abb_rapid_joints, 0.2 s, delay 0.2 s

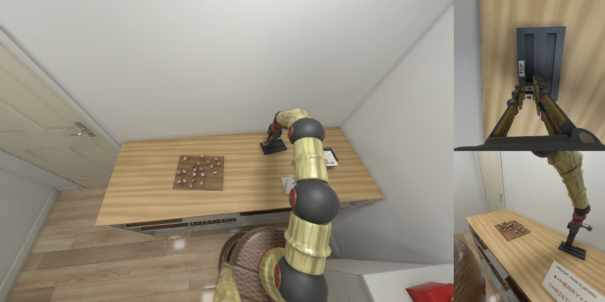R joints -6 54 23 56 4 43 -120, 796 87 898, 7 5 -100, -84 -53 -9, 19. Torso joints 355. Base. Camera 50 211 1833, 53 14 -84, 26 -96 0
MoveAbsJ [-5.5,54.1,22.8,55.5,3.8,42.7,-119.7], vmax, fine, tool0;
g_MoveTo 19.2;
Set_torso [355.0];
Set_base [0.0,0.0,0.0];

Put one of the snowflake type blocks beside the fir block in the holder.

MoveAbsJ [-6.2,53.8,23.0,55.9,3.5,42.9,-119.2], vmax, fine, tool0;
g_MoveTo 13.4;
Set_base [0.0,0.2,0.0];
